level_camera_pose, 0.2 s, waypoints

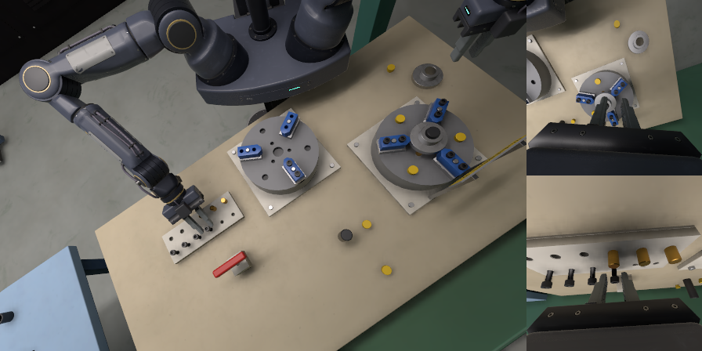R -316 713 73, 41 71 -58, 82 -1 57, 25. L 326 470 383, 0 100 0, 99 0 13, 24. Base. Camera 763, -18 94 29, 98 19 0
R421678268541571442582499557025 L581618346500600500599500513024 B500500500

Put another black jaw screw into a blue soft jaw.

R421674268538575446580502559025
